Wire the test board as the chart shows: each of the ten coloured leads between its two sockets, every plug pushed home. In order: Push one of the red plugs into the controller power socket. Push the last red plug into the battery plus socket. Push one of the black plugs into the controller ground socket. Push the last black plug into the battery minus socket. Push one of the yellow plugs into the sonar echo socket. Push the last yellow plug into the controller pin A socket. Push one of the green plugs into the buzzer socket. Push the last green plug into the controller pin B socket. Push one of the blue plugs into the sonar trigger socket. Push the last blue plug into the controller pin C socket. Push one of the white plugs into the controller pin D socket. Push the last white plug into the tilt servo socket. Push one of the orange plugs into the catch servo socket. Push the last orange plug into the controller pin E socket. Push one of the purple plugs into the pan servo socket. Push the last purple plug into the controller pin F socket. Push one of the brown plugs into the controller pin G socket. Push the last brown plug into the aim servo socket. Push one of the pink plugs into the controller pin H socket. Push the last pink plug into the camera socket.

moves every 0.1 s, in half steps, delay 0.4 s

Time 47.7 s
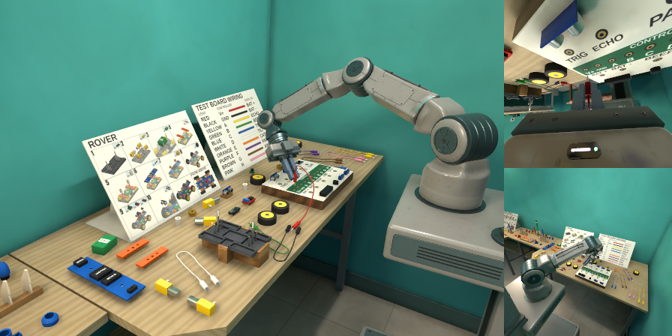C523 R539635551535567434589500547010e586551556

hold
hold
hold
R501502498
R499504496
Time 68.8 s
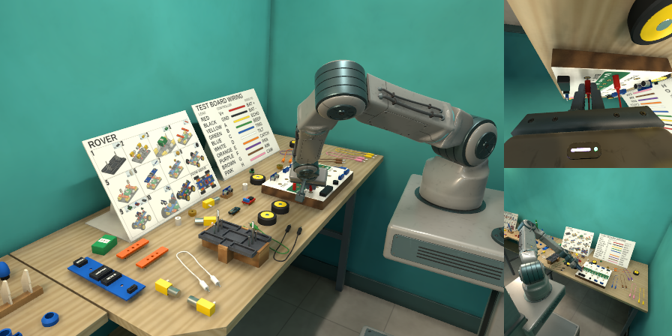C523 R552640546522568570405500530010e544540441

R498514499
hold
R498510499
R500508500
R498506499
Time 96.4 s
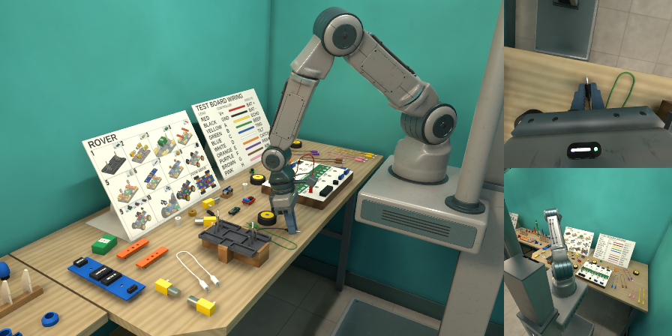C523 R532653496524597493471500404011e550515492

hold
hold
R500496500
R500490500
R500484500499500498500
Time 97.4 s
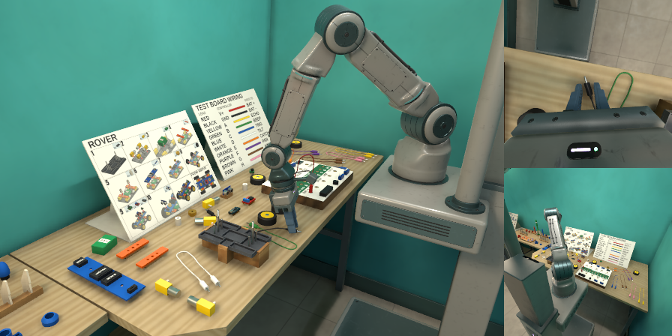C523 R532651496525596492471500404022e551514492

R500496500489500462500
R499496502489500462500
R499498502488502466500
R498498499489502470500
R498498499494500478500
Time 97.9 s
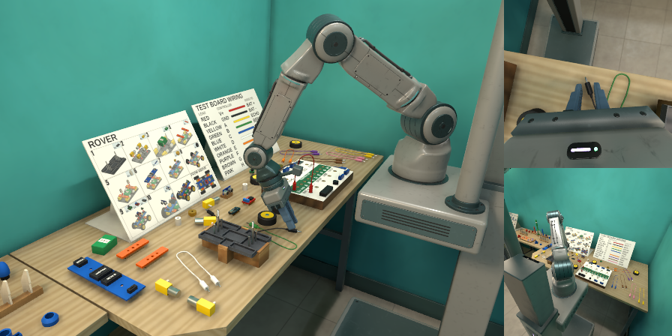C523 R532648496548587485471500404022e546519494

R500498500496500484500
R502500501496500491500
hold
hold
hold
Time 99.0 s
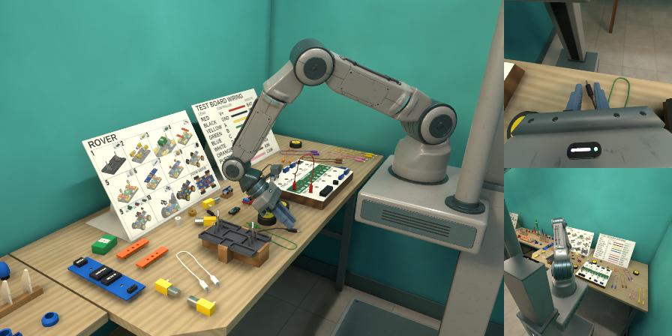C523 R532647496570568479472500404022e537533499

R502510501e500506485
R499512502e497510495
R500512500e496510501
R500510500
R500510500
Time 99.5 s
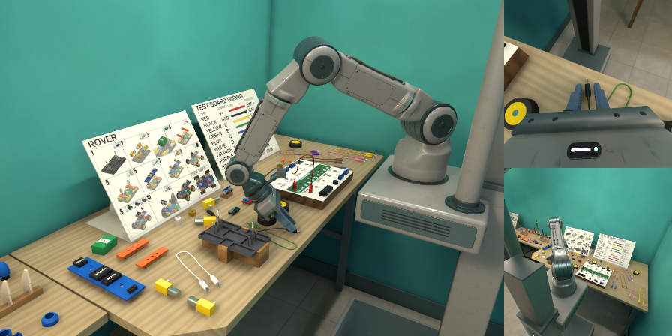C523 R533650496567574495493500400022e539532492

R500512500
R500500500
hold
hold
hold
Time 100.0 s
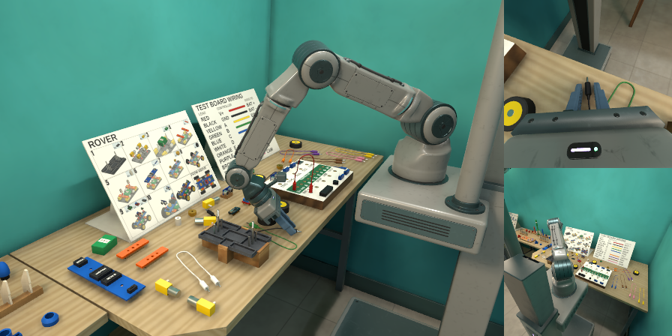C523 R532652496567574495493500400022e538534492

hold
hold
R502500501500498500478
hold
hold
hold
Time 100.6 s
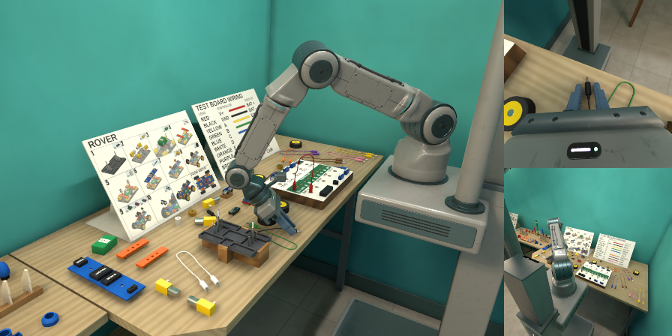C523 R532652496567574495493500400022e539534492

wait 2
R500498500
R500494500
R498486499
R493472502
R486456505
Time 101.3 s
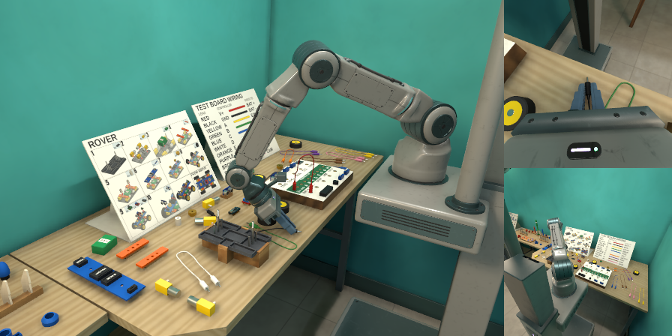C523 R533652496567574496494500400010e539534491

R475436510
R465422514
R454412517
R448406517
R445402519
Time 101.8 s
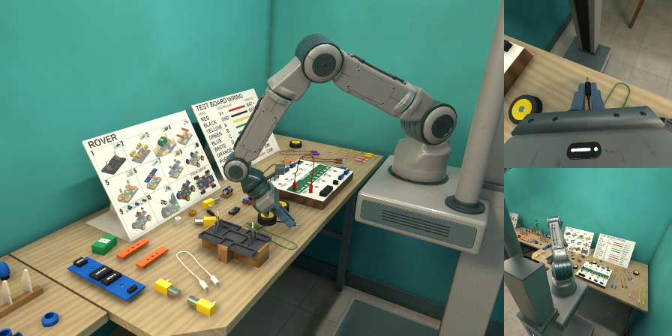C523 R531645496567574496494500400010e540530492

R447400519
R456398519e514476510
R464396517
R476394514
R484394512
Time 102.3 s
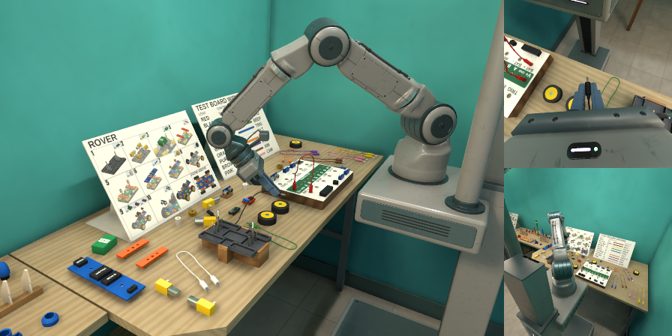C523 R519622501567574496494500400010e545521496

R493396513500500500500
R501402513499498502500
R509412513501494504500
R516420510500490506500
R521430508500486508500
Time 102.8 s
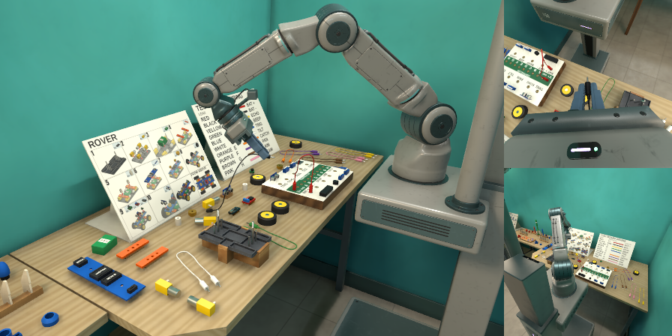C523 R511595505567574496494500400011e550513499

R523440508499484510500
R525452509499482512500
R525462509500478515500
R523474508500474516500
R523484508497472520500
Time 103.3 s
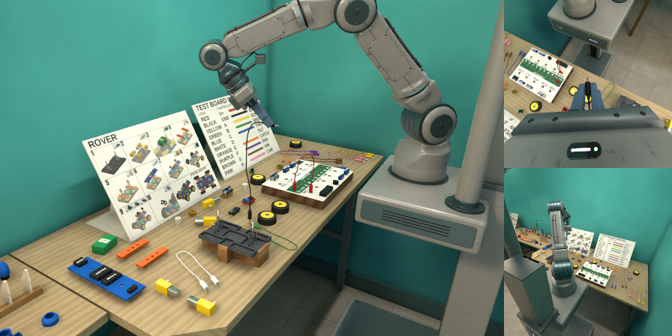C523 R515574507562578501501500400011e560502501

R522492510494470521500
R522496510494468523500
R523498508492468523500
R521500506491468520500
R521500508491468520500
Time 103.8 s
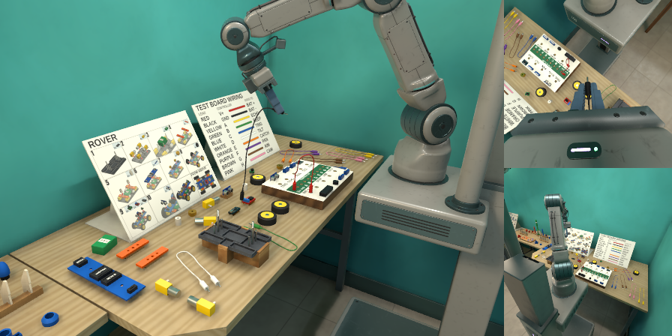C523 R521567509549586511522500403011e574491502

R521500508488468522500
R523500508486468521500
R523500508487468519500
R521502508487468517500
R523506506485470517500
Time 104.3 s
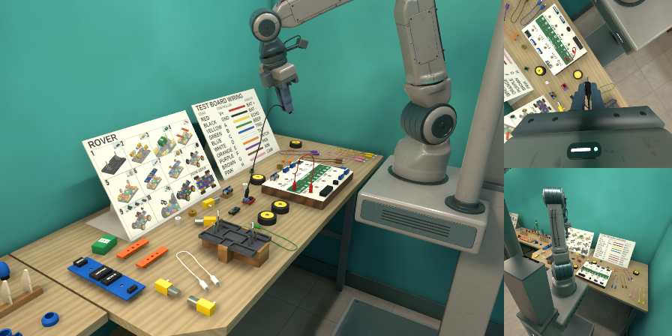C523 R526567511528595516549500413011e591483506

R525514507486472515500
R527522509486474513500
R525532509487478509500
R526540511487482509500
R527548515487484509500
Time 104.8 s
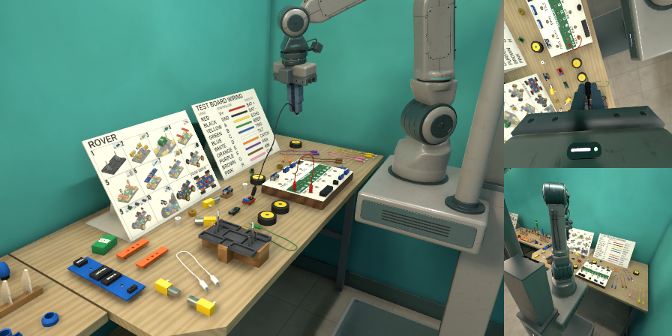C523 R532568513507599508573500431011e610478511

R526554519487488509500
R522562525485492509500
R521566528485494509500
R519572536485496510500
R516574541482498512500
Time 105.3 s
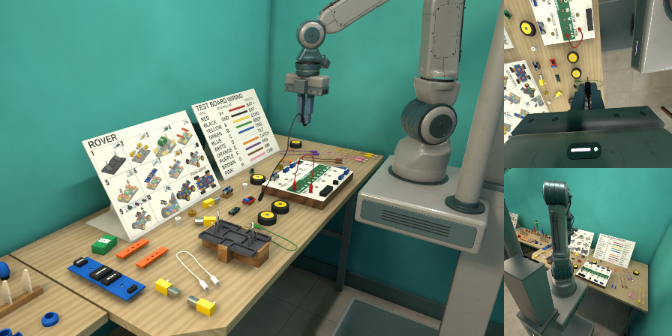C523 R538578516499600498583500444011e616477513

R511570551477500515500
R507564558475500516500
R504558565473500518500e415520531
R498554570470500521500
R495550573467500522500
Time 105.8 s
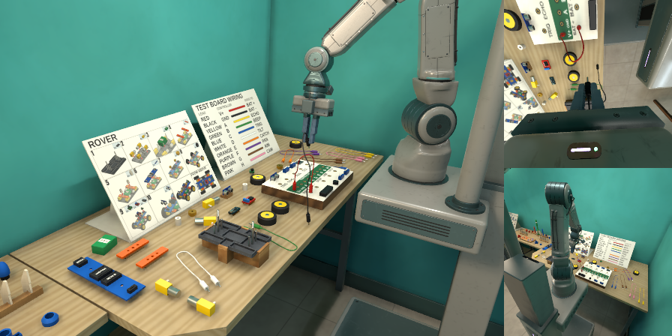C523 R543597526489598481585500447011e608478515

R497548574467500522500
R496550569470500521500
R497556559475500518500
R498560547480500513500
R499564535485500509500
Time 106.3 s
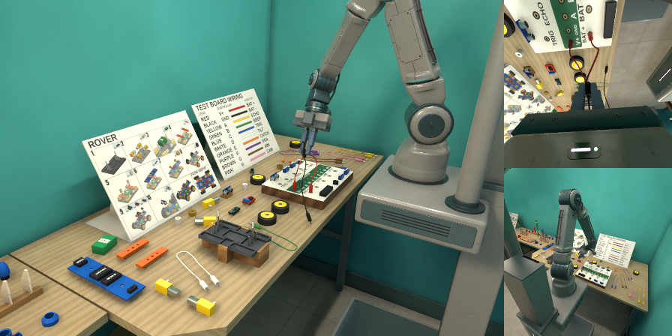C523 R543610543475588459584499446011e590484525

R499564520492500506500e456562557
R499562510
R501550502
R500538500500500500500
R499522502
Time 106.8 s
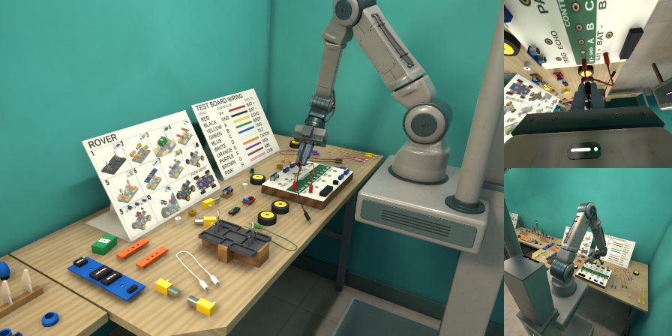C523 R543625555465575443585499447011e573501549

R500512500
hold
hold
R500500500
hold
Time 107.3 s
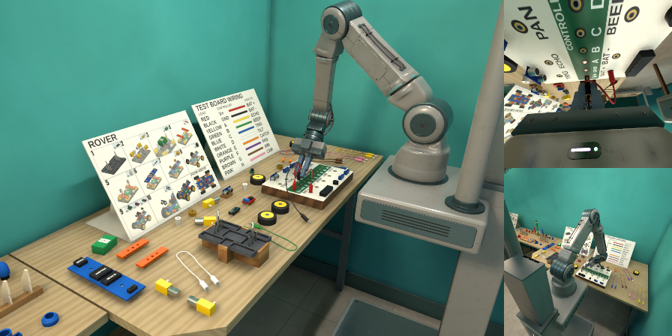C523 R542635556464574443585500447011e566510557

hold
hold
hold
hold
hold
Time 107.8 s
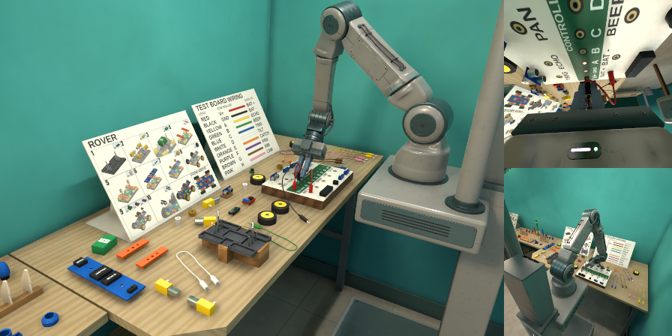C523 R543635556464574443585500447011e566511557

hold
hold
hold
hold
hold
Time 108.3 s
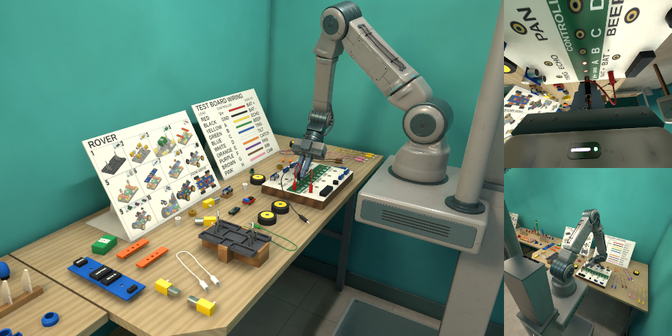C523 R543635556464574443585500447011e566511557

hold
R499504502
R499508502
R498510501
R498510501
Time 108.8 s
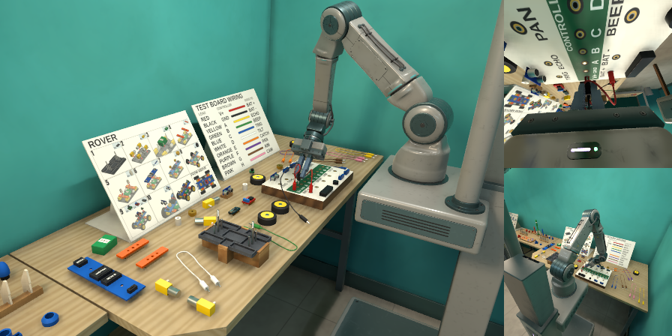C523 R543635556464574443585500447011e566511557

R499512502
R499512502
R500512500
R500510500
R501512498
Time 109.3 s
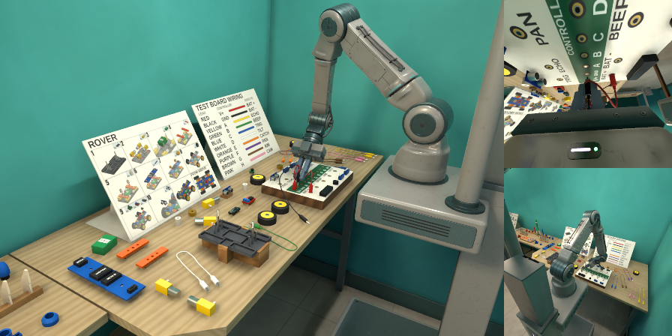C523 R542638557464574443585500447011e565512558

R499510498
hold
hold
hold
R499502498e528494526
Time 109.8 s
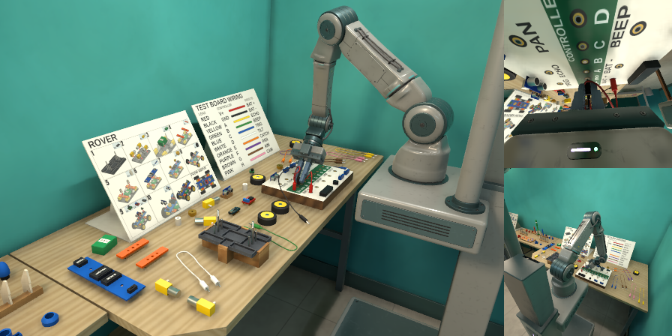C523 R542640557464574443585500447011e564514560

R499506498e529496530
R499508498e519502524
R499512498e507508514
R499514498e505508514
R499516498e503510513
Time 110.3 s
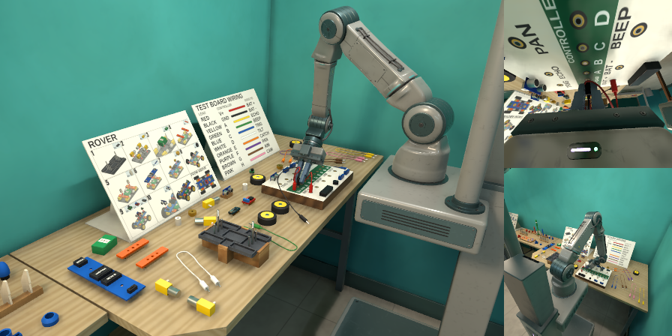C523 R542640557465574443585500447011e566514561

R499520498e501510513
hold
hold
R499514498
R499512498
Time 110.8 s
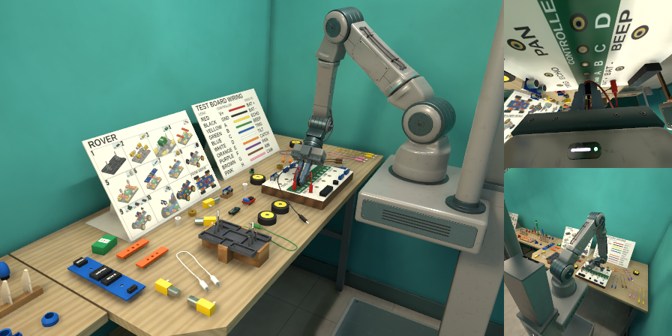C523 R542641557464573442585500447011e570514566

hold
hold
hold
hold
R501510498
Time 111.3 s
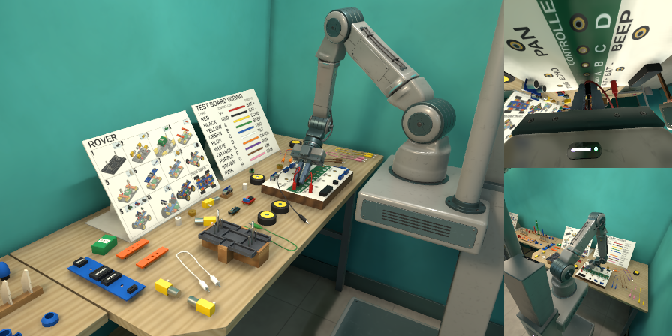C523 R542641557464573442585500447011e570514566

hold
hold
hold
hold
hold
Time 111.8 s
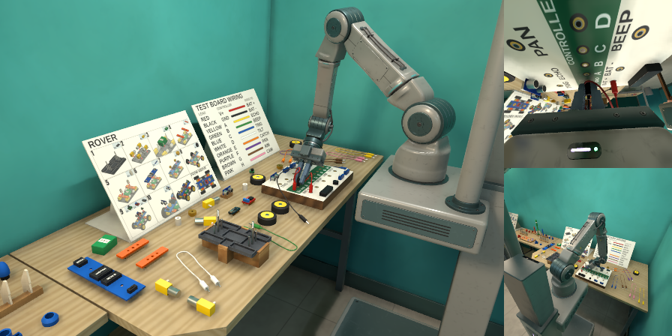C523 R542641557464573442585500447011e570514566

hold
R500508500501500498510
R500508500501500498508
hold
hold
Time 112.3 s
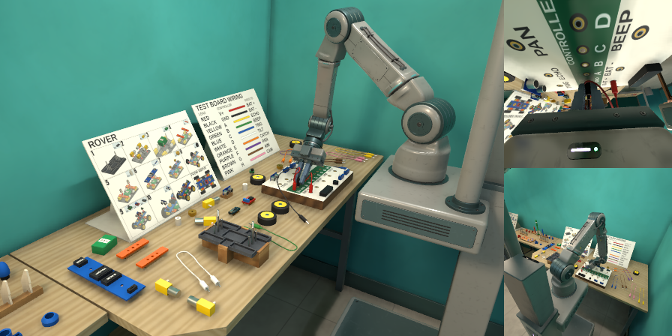C523 R542641557464573442585500447011e570514566

hold
hold
hold
hold
hold
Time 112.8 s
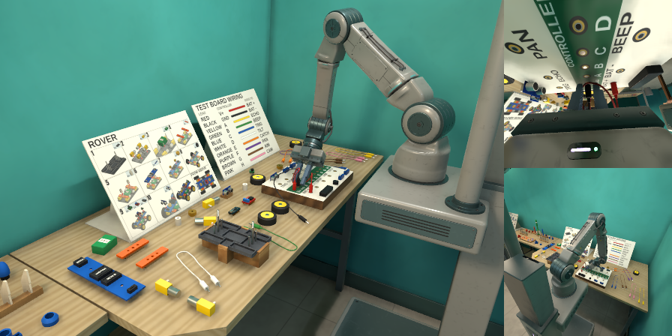C523 R542642557464574443585500447018e570515566

hold
hold
hold
hold
hold
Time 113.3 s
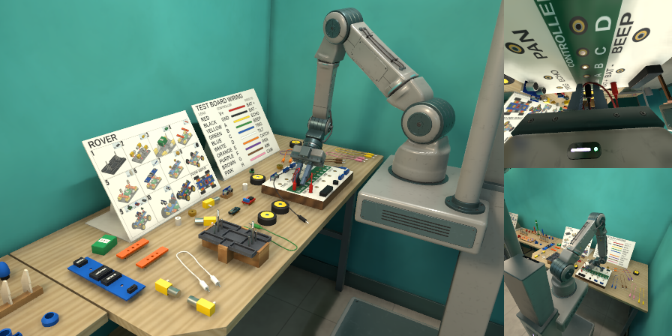C523 R542642557464574443585500447018e570515566

hold
hold
hold
hold
hold
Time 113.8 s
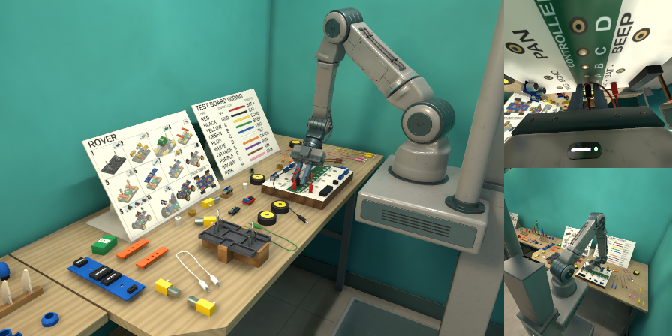C523 R542642557464574443585500447018e570515566

hold
hold
hold
hold
hold
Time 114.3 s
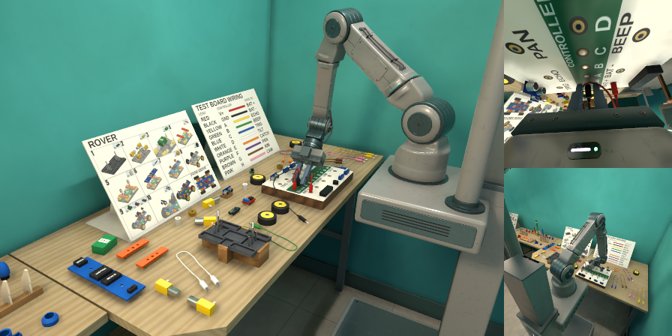C523 R542642557464574443585500447018e570515566

hold
hold
hold
hold
hold
